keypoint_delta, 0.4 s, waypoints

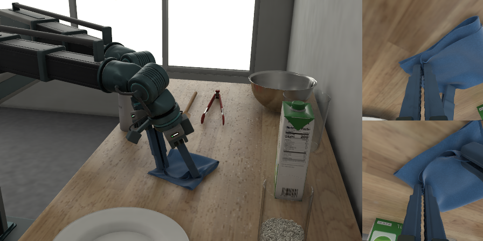R 34 464 808, 41 91 11, -22 -2 98, 3. L -40 467 844, 24 92 -30, 85 -5 52, 4. Camera 488, 0 39 92, 100 -1 0

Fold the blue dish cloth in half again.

R484490506534481507536482498 L482489520545476492539485487
